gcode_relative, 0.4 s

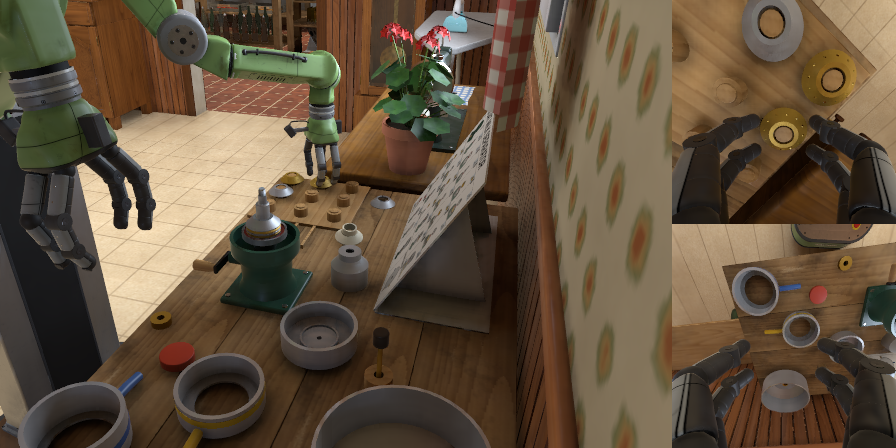R 475 -267 272, 18 1 -98, -6 100 0, 72, tips 18 -44 147, 18 44 147, -18 44 147, -18 -44 147. L 370 473 33, 0 0 -100, -72 69 0, 51, tips 19 34 147, 18 -34 147, -18 -34 146, -18 34 147. Base. Camera 924 -623 574, -37 79 -48, 90 43 1

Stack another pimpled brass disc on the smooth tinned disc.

T1 G91 G1 X0.0 Y0.0 Z0.0 A0.0 B0.0 C0.0 S71.6
T2 G91 G1 X0.1 Y0.2 Z-9.3
